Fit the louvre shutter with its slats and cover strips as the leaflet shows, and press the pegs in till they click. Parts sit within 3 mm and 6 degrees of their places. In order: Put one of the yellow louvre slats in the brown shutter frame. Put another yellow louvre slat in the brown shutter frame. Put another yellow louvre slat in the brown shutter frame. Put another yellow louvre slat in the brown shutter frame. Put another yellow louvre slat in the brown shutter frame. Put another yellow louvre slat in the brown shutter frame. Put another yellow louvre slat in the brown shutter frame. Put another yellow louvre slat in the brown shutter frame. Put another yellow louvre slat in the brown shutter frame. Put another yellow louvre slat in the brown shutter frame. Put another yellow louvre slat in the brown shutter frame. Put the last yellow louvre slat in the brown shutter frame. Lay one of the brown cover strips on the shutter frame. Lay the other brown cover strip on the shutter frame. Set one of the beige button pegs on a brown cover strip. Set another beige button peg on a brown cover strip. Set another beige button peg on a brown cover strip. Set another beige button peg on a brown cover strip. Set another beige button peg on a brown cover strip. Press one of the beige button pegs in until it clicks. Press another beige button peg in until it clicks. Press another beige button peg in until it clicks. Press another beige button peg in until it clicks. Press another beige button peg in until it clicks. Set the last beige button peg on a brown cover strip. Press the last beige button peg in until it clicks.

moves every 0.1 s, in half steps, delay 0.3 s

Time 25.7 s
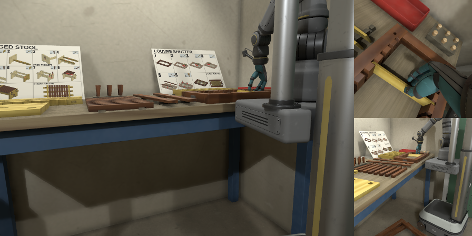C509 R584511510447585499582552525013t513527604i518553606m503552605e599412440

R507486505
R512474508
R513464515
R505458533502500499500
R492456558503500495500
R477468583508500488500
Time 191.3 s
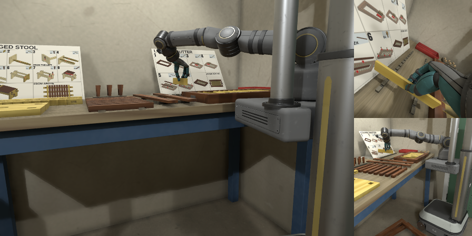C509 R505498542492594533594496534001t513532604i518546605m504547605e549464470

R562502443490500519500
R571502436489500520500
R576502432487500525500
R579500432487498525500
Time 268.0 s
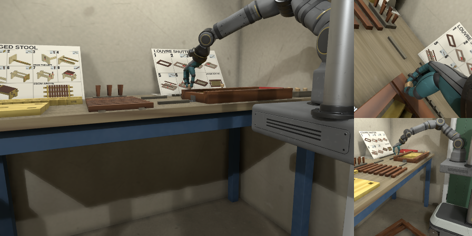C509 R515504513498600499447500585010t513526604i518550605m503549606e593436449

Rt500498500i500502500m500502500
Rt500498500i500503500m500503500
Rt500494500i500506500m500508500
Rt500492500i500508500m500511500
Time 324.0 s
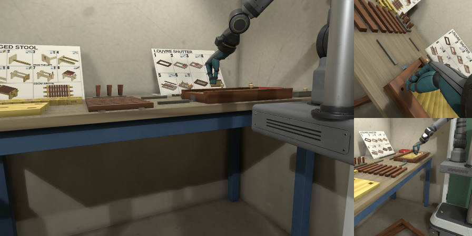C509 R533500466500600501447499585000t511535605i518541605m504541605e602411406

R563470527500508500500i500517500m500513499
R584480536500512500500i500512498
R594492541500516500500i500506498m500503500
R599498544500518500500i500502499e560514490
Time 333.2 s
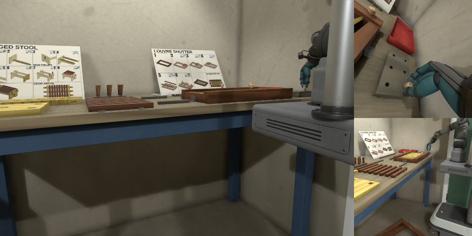C509 R646507516501600502515498599014t513525605i518552606m503551606e649432416

R500514500
R500512500
R501508502t500502501
R501504502
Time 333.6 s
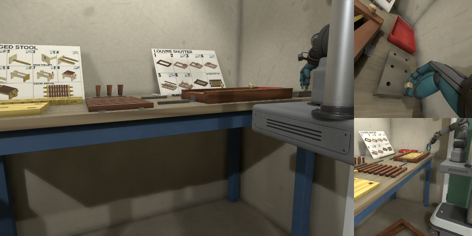C509 R646509516501600502514498599014t513525604i518552606m503551606e650433417

R498502501
Rt500503500
Rt500502499
Rt500499499
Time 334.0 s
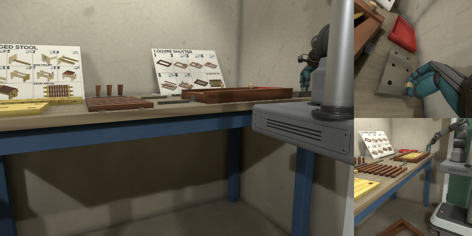C509 R647511516501600502515498599014t513525605i518552606m503551606e650433417

hold
Rt500501499
Rt501505499
Rt501507499
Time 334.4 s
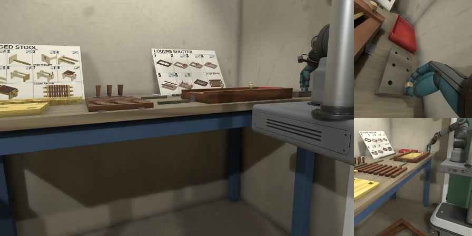C509 R646511516501600502515498599013t512526605i518552606m503551606e650433417

hold
Rt500506499
Rt500506499
Rt500507499
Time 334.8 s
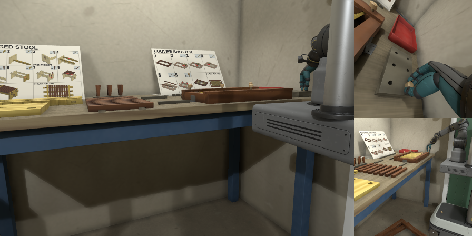C509 R646511516501600502515498599012t513527605i518553606m503552606e650433417

hold
hold
hold
R500498503
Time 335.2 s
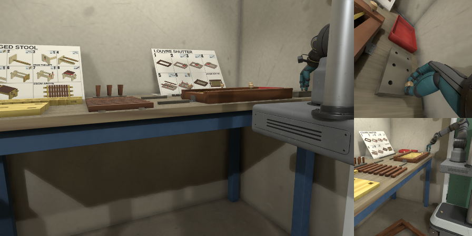C509 R646511516501600502515498599012t513528605i518553606m503552606e650433417

R500494503
R500488503
R500482500
R500478500
R501474502
R501472502
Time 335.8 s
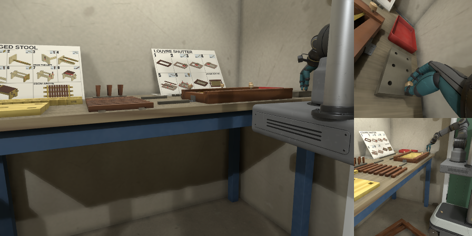C509 R646510516501600502514498599012t513528605i518553606m503552606e650433417

R498468501
R497462500
R493456498
R478458493
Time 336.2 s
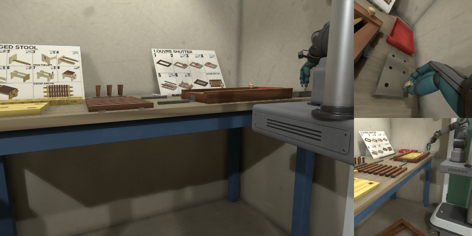C509 R646505516501600502515498599011t513529605i518554606m503553606e650432415

R461464486e486480481
R448474479498494501500e489482478
R444484475498484501500
R448492474498476501500
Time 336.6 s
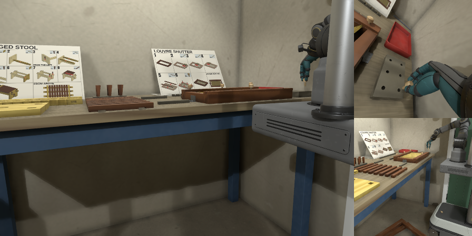C509 R645499515501600502514498599011t513529605i518554606m503553606e648430413

R451498474500470500500
R455500476500466500500
R456500474498464501500
R458500476498464501500
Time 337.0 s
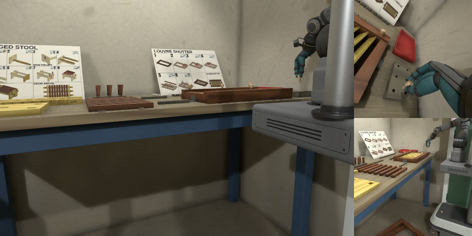C509 R636495511501600502507498600011t513529605i518554606m503553606e647428410

R458500476498466501500
R456500477498466501500
R455500476498466501500
R455498476498464501500
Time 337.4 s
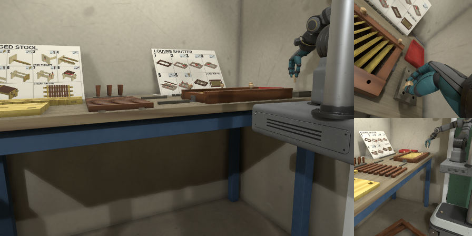C509 R628495506500600502485498599011t513529605i518554606m503553606e652432406

R456500474500464500500
R458502476500466500500e527536501
R459506477498468501500e524534503
R469510482498476501500
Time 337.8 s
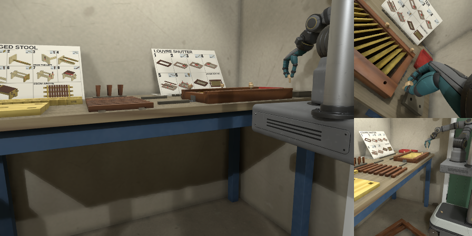C509 R620495502500600501464499593011t513529605i518554606m503553606e656437404

R481514487498486501500
R491518492
R496520495
R497516497
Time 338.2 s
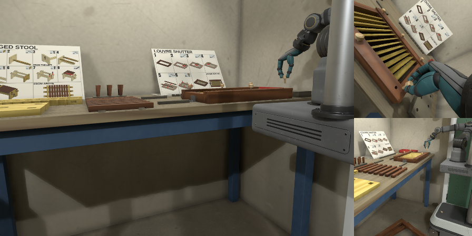C509 R614496498499600501450499586011t513529605i518554606m503553606e659441405

R499510498
hold
R498502501
hold
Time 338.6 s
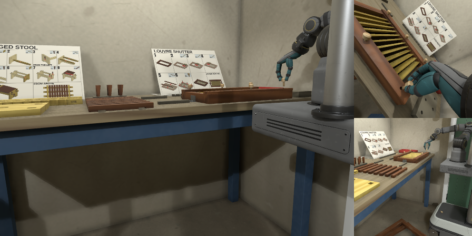C509 R613499497499600501448499585011t513529605i518554606m503553606e660441405

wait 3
R500500500501500502500
R500500500503500503500
R500502500504500505500
R500502500504498505500
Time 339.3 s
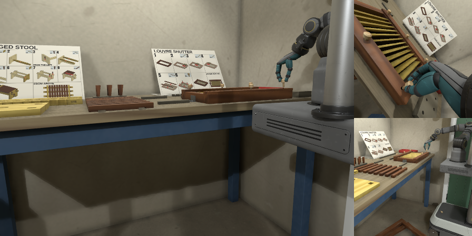C509 R613500497499600501448499585011t513529605i518554606m503553606e660441405

R500502500504500505500
R501502502505500503500
R500504500
R500506500
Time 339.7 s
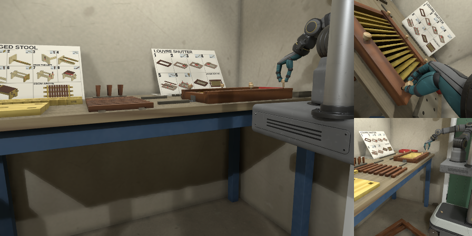C509 R613500497497600502448496585011t513529605i518554606m503553606e660442404

R500508500
R501508502
R500508503
R500508503
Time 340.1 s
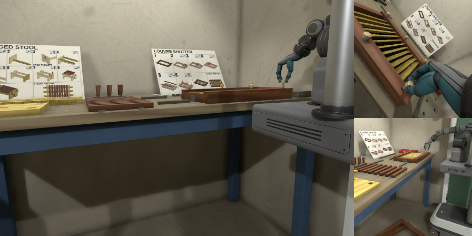C509 R613501497495600505448493585011t513529605i518554606m503553606e661443403

R498508504
R500508503
R500508503
R500510503
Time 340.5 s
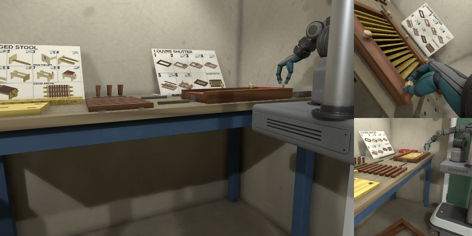C509 R613502497495600505448493585011t513529605i518554606m503553606e661443403

hold
hold
R500504500
hold
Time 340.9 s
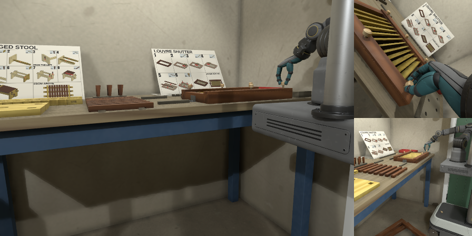C509 R613503497495600505448493585011t513530605i518554606m503553606e661444404

hold
R500502500
R499502498
hold
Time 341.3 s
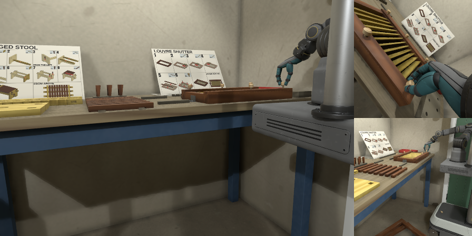C509 R613504497495600505448493585011t513530605i518554606m503553606e661444404

R499502498
R500502497
hold
R500504497
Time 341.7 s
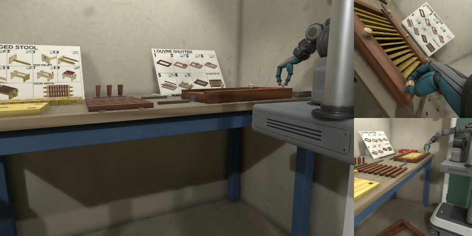C509 R613504497495600505448493585011t513530605i518554606m503553606e661443403

hold
hold
R500504500
R498506501
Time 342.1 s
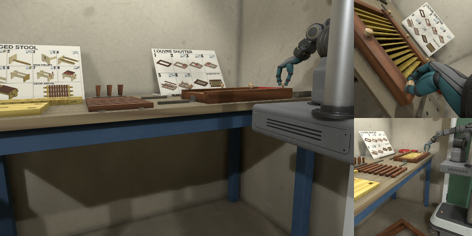C509 R613504496495600505448493585011t513530605i518554606m503553606e661443403

hold
R500506500
hold
R501504502
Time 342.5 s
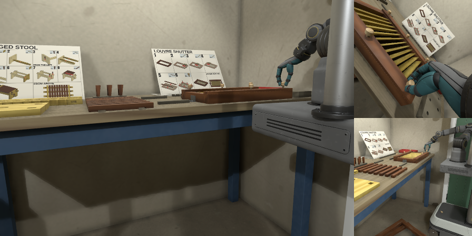C509 R613504496495600505448493585011t513530605i518554606m503553606e661443403

hold
hold
hold
Rt499499500i500498500
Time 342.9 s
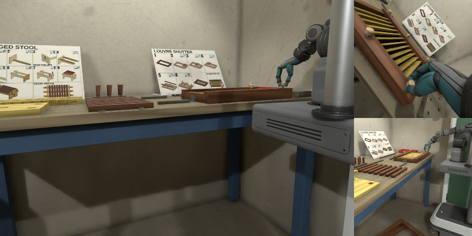C509 R613505496495600505448493585011t513530605i518554606m503553606e661443403

Rt500499500i500499500m500499500
Ri500501500m500501500
Ri500502500m500502500
Rt500499500i500503500m500503500
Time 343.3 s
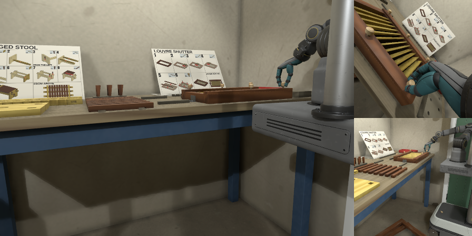C509 R613505496495600505448493585012t512529605i518554607m503553606e661443403

Rt500498500i500503500m500503500
Rt500493500i500505500m500505500
Rt500489499i500508499m500509499
Rt500490500i500506499m500507499
Ri500503499
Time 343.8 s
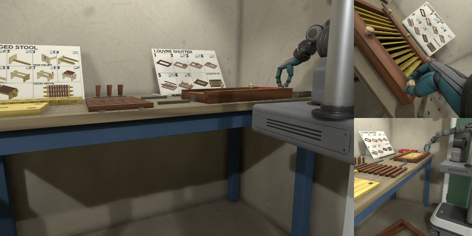C509 R613505496495600505448493585017t512527605i518557607m503556606e661443403

Rt500497500m501501500
hold
hold
hold
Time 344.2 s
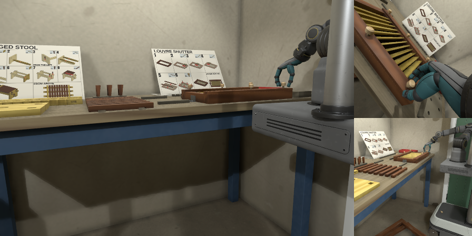C509 R613505496495600505448493585033t512517605i518563606m503563606e661443403

R500496500
R500492500
R498482501
R500474503
R500470506501502502500
R500470506503504500500
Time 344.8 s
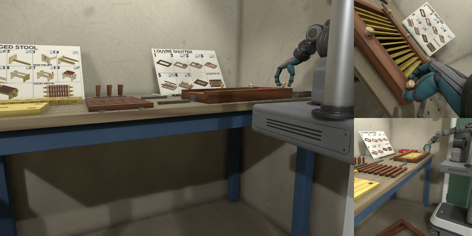C509 R613504496495600505448493585034t512516605i518563605m504563606e661443403

R500478506503506500500
R498484504
hold
hold
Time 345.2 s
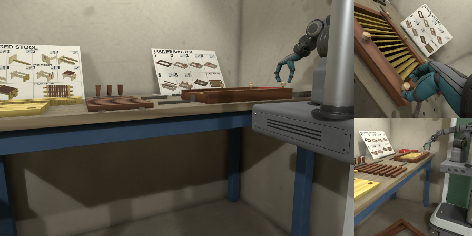C509 R613499497495600506449492586034t512516605i518563605m504563606e660442402

hold
Rt501500500
Rt513505500i500509500m500503501
Rt535522493i501527497m500515502
Rt544540480i503547485m500545495
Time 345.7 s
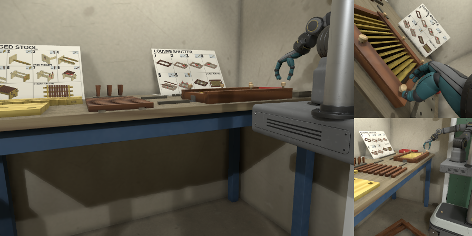C509 R613498497495600507450492586034t512516605i518563605m504563606e660441402

Rt532554467i504545479m500558483
Rt507554462i503531480m500548479
Rt490539471i502515487
Rt487519486i500504497m500505496
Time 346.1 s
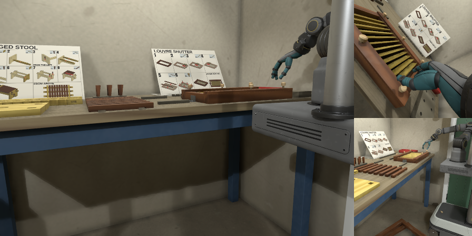C509 R613498497495600507450492586041t551541596i520597600m504591607e660441402

Rt494502500i498494506m500492506
Rt496488510i492468521m499461518
Rt491475513i492441523m500425502
Rt480465508i496431513m502422471
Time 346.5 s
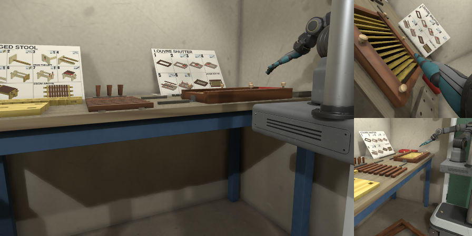C509 R613498497495600507450492586023t550586562i522619584m504626589e660441402

Rt472462498i499452503m502448461
Rt478471494
Rt488485495
Rt495495498i500497499m500499494
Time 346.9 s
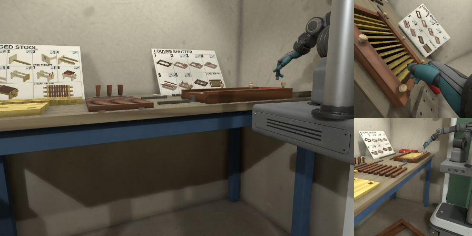C509 R613498497495600507450492586000t532555573i515551607m505540577e660441402

Rt497497498i500499500
R502500499i500499500
R503502497i500499500m500500498
R505504493i500496499
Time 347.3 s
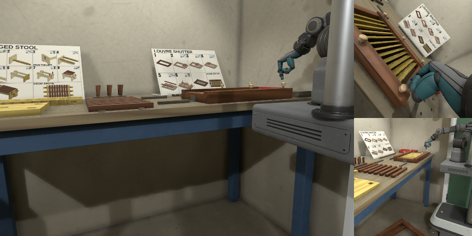C509 R613498497495600507450492586000t520539569i514544605m505537565e660441402

R506508492500502497500
R508508493
R505510496
R503508500500500500500
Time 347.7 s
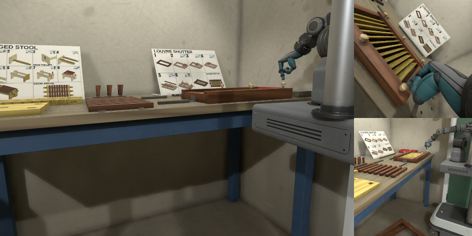C509 R613498496495600507450492586000t518537567i514542605m505537562e660441401

R501508502
R500506503e505510503
R500506503e505510503
R500506503e504508505
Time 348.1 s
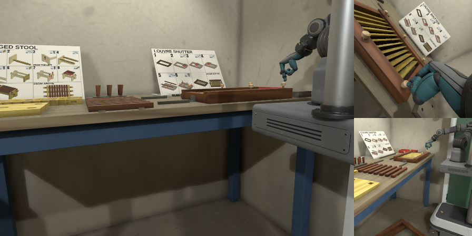C509 R614500496496600507451492587000t518537567i514540605m505537562e660441400

R501508504i500501500e501502504
R501510504
R500510503
R500510503i499504502
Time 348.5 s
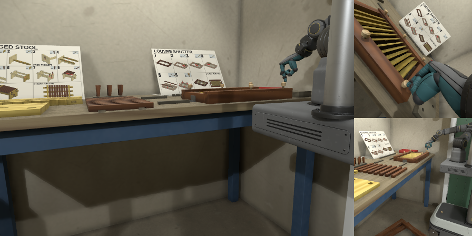C509 R614501496496600507451492587000t518537567i515539604m505537562e660442400

R498510501i499505502
R498512501i499503501
R500514500i499505502
R500516500
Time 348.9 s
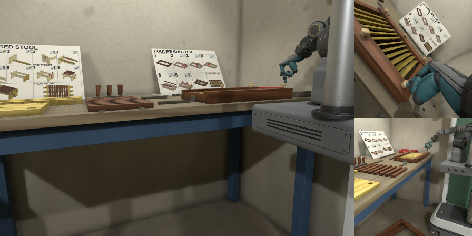C509 R614501496496600507451492587000t518537567i515537604m505537562e660442401

Ri499507502
hold
hold
Ri498509503
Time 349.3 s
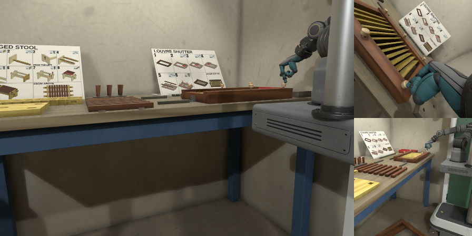C509 R614502496496600507451492587000t518537567i515537603m505537562e660442401

Ri498510503
R501508502
R500504500
R500496500
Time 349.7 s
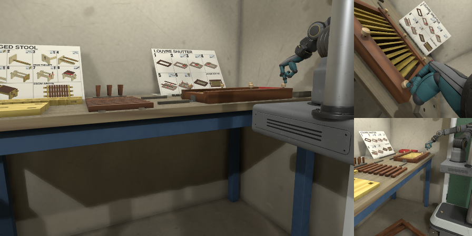C509 R614502496496600507451492587000t518537568i515539604m505537562e660442401

R498490501
R500482503
R498480501i500497499
R498484501i501495499
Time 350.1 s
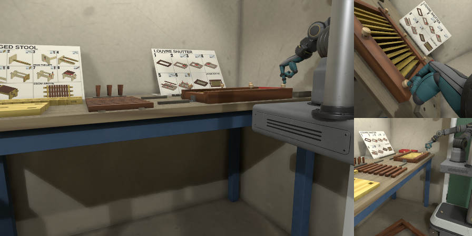C509 R614502496496600507451492587000t518537567i514544606m505537562e660443401

R500490503
R500494503
hold
hold
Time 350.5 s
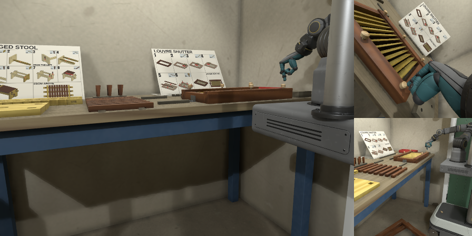C509 R614499496496600507451492587000t518537567i514541605m505537562e660442400

hold
R498502501503500503500
R500506503505500503500
R498510504511500506500
R497512505515500508500
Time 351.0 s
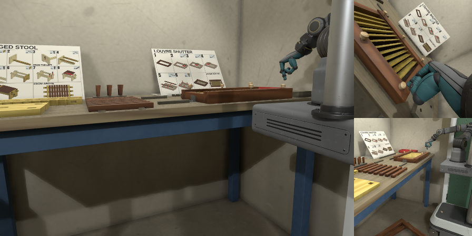C509 R614498496496600507451492587000t518537567i515540605m505537562e660442400

R495514504515500508500
R494512502511500506500
R496510501507498505500
R498510501
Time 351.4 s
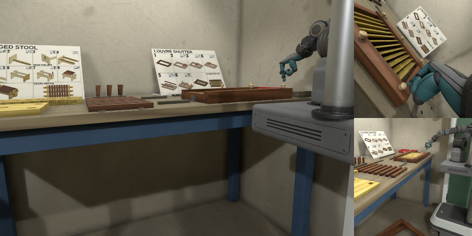C509 R614500497492599513451485586000t518537567i515540605m505537562e661443399

R501510502
R500508503
R500508503
R500510500
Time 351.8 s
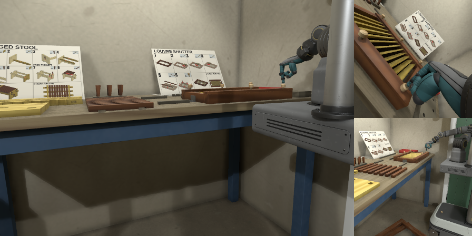C509 R613502497490598517451480585000t518537567i515540605m505537562e662445398

R500512500i499500500
R500516500
R498518501
R498518501
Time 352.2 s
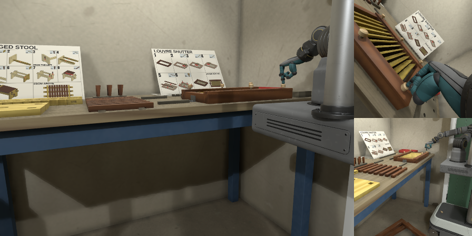C509 R613502497489598518451479585000t518537567i515540604m505537562e662446398

R498516501i500501500
R500516500
hold
R500516500i500501500
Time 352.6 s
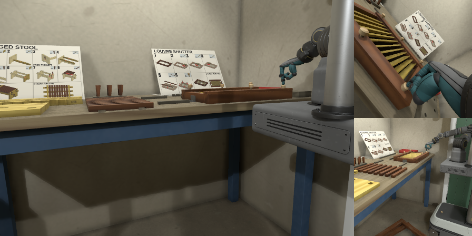C509 R613503497489598518451479585000t518537567i515539604m505537562e662446398

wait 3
R500518500
hold
R500520500i499503501
R500522500i499504501
hold
R500524500i500502501
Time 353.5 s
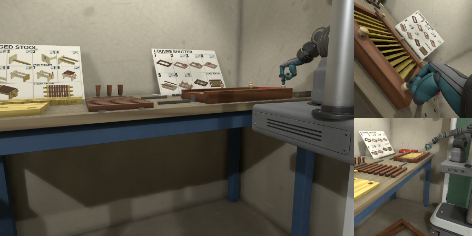C509 R613504497489598519451478585000t518537567i515538604m505537562e662446398

hold
hold
Ri499504501
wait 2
R500520500i499503501
R500516500
R500510500
R499502498i499504501
R499494498i499505501
R496484498i499505501
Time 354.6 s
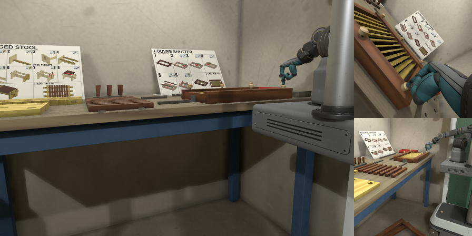C509 R613503497489598518451479585000t518537567i515539604m505537562e662446398

R483474496
R467470489i500502501
R449472481499498498500
R437478476499494498500i500499500e483470502
